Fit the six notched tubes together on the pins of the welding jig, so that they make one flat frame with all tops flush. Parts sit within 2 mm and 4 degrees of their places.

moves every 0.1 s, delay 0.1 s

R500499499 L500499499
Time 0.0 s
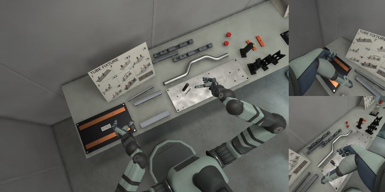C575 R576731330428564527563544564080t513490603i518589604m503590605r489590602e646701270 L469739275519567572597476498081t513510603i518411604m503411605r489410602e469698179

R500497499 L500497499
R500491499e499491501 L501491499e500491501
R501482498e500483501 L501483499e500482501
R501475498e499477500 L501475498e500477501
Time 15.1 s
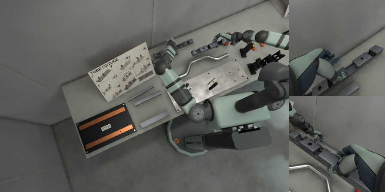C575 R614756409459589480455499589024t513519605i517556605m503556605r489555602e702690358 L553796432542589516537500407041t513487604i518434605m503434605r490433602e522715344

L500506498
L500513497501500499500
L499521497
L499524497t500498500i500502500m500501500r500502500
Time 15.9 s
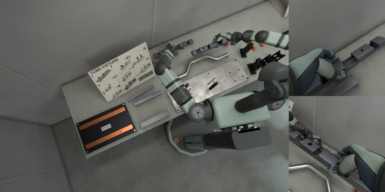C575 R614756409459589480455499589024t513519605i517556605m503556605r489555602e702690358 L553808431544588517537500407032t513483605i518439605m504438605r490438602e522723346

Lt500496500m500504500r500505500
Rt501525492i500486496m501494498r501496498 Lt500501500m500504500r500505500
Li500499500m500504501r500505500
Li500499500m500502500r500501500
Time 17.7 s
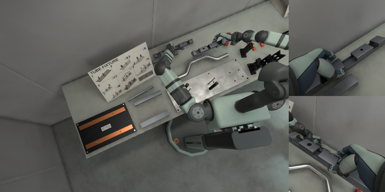C575 R614756409459589480455499589024t512519605i518556606m504556605r490556602e702690358 L553808431544588517536500407025t513480604i517443605m503443605r489444602e522722346

R497500498500501500500 L501471499
R491505498500503500500 L501456499
R481513497501505500500 L503446497
R471521497501507500500 L506443495
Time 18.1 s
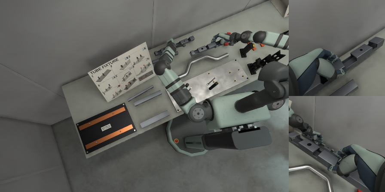C575 R610760409458589482459499591024t512519605i518556606m504556605r490556602e697690361 L554792431543588517537500407025t513480604i517442605m503443605r489444602e521712342

R464526498501508500500 L509446494
R461528499501509500500 L512447493
R462527498501509500500 L515447492t500477493
R465525498501508500500 L517447491e506476490
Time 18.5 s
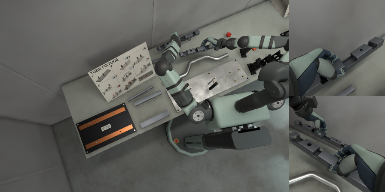C575 R594772409456589488470499595024t512519605i518556606m504556605r490556602e679693368 L559770429544588517537500407025t513480604i517443605m503443605r489444602e522699337

R472519498501507500500 L519447489
R482512498 L519448489
R491505498500503500500 L519450490
Rt503526491 L518453491
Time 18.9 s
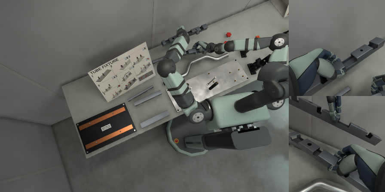C575 R584779408456589491477498597024t512519605i518556606m504556605r490556602e667697371 L566750425544588517537500407025t513480605i517443605m503443605r489444602e525688331

L515462492
L510473494
R501498499 L505485497
L502493498
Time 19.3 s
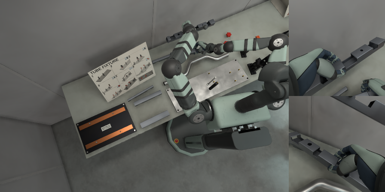C575 R584779408456589491478498597024t513520604i518557606m504557605r490556602e667697371 L570738423543588517536500407025t512480605i517443605m503443605r489444602e529683328

hold
hold
hold
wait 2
R502497499 L501497498
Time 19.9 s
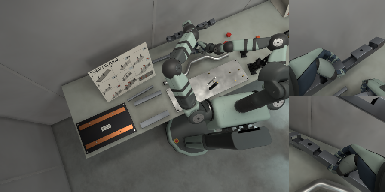C575 R584779408456589491477498597024t513520604i518557606m504557605r490556602e667697371 L571738423544588517536500407025t512480605i517443605m503443605r489444602e529683328

hold
hold
hold
B497503502
B489512507
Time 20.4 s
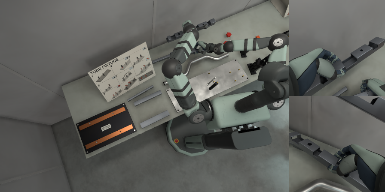C575 R584779408456589491477499597024t513520604i518557606m504557605r490556602e667697371 L570738423543588517537500407025t512480605i517443605m503443605r489444602e528683328

B478523514
B469532520
B465536523
B467534521
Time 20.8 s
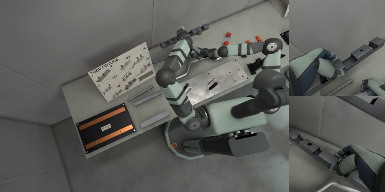C575 R568779392456589489472498596024t513520604i518557606m504557605r490556602e652697359 L553738406542588519541500409025t512480605i517443605m503443605r489444602e516682309

B475526516
Lt501476492m501506498 B486514509
R509501507 B493508505
B490514509
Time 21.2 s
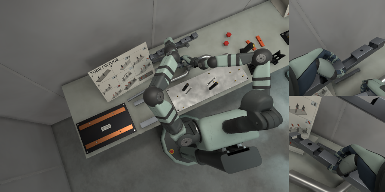C575 R558779382457589487469498595024t513520604i518557606m504557605r490556602e644697352 L543738394542588521544500410025t512480605i517443605m503443605r489444602e510683298

B481527516
B473536522
B471539524
B474535521
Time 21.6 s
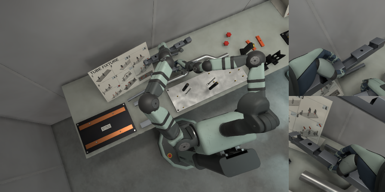C575 R540778365458589485464498593024t513520604i518557606m504557605r490556602e628696341 L524738377541588523549500413025t512480605i517443605m504443605r489444602e496682277

R504499502500500500500t503525491i499485495m500493497r500498500 B483524514
L511502510499500501500 B493511506
B495511506
B489523512
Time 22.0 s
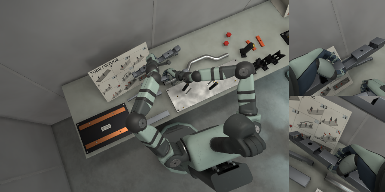C575 R532779358458589483461499592024t514520604i517557606m503557605r490556602e620697335 L516738370539589524552500415025t512480605i517443605m504443605r489444602e491683270

B482536519
Rt502524492i500484495r500497499 B479543523
L488493483 B479542523
B484531517
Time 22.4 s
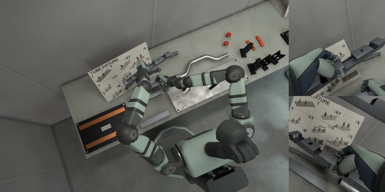C575 R510778338460590482455498589024t514520604i517557606m503557605r490556602e600696322 L493737348539588528558501418025t512480605i517443605m504443605r489444602e476682248

L510500508 B492515508
B497510505
B495519509
B491533517
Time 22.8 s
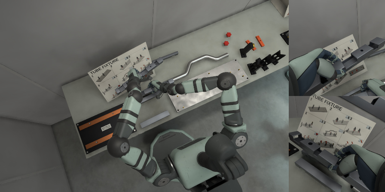C575 R506780336459589479453499588024t514520604i517557606m503557605r490556602e594697318 L490739346537589527559500419025t512480605i517443605m504443605r489444602e471682242

B487543523
B487544524
B490537519
B494521511
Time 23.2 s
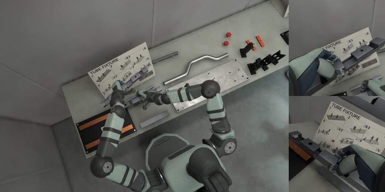C575 R480778313462590479447498585024t514520604i517557606m503557605r490556602e573697307 L462737321537588531565500424025t512480605i517443605m504443605r489444602e455682221

B497510505
B499513507
B498527515
B496540523
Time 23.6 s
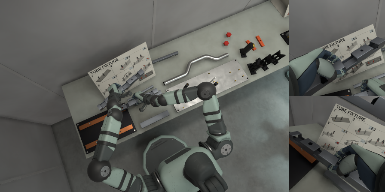C575 R478779313460588476446499584024t514520604i517557606m503557605r490556602e565697303 L461738322534589530566500425025t512480605i517443605m504443605r489444602e450682216

B494546526
B495543523
B497531516
Rt501524492 B499514508
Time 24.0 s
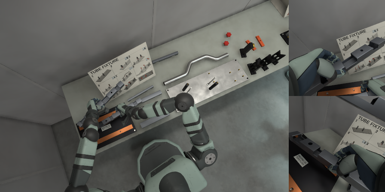C575 R450779291464590475440498580024t514520604i517557606m503557605r490556602e544697293 L431738298534588534571500430025t512480605i517443605m504443605r489444602e435682197

B500509505
B502518509
B503533517
B503543523
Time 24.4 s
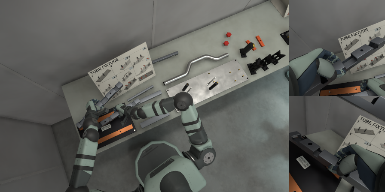C575 R447779290463589472438498578024t513520604i517557606m503557605r490556602e535697289 L430738297531589533573500432025t512480605i517443605m504443605r489444602e428682191

B503545524
B503538520
B502524512
hold
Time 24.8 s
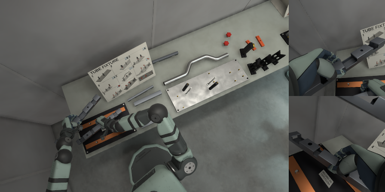C575 R422779271467590472433498574024t513520604i517557606m503557605r490556602e515697281 L403738277531588537577500436025t512480605i517443605m504443605r489444602e415682176

Lt502475492m500505499r501505498
hold
hold
hold
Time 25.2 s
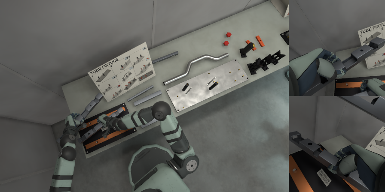C575 R427779275465589471433498574024t513520604i517557606m503557605r490556602e516697281 L408738281529589536577500436025t512480605i517443605m503443605r490444602e415682177

hold
hold
hold
hold
